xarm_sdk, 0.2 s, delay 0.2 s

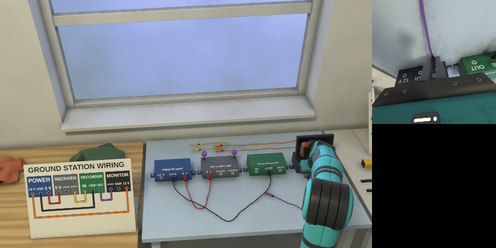R 758 98 41, 35 18 -92, -46 89 0, 9. Camera -576 39 1253, 72 36 -59, 42 -91 -3
arm.set_servo_cartesian([757.8, 98.4, 40.9, 179.9, 23.0, -152.3])
arm.set_gripper_position(73)

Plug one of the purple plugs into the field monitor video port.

arm.set_servo_cartesian([764.7, 101.8, 36.6, 179.9, 23.1, -152.4])
arm.set_gripper_position(0)
